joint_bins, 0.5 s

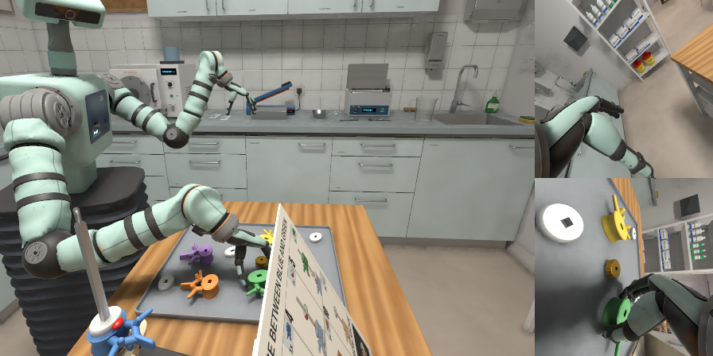R joints 11 40 7 103 43 -79 6, 494 -477 871, 12 -49 -86, 97 23 0, 46, tips 13 8 105, 18 67 105, 4 66 106. L joints 65 -15 25 108 42 -160 54, 535 167 1108, 0 0 -100, -100 0 0, 81, tips 13 10 103, 18 -89 104, 3 -90 105. Torso joints 269. Base. Camera 417 -988 1305, 17 91 -37, 98 -19 -1

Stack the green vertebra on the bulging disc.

128 128 128 128 128 128 128 89 129 137 126 127 120 127 128 124 127 128 128 128 128 128 128 128 255 128 128 128 128 128 128 128 128 128 128 128 128 128
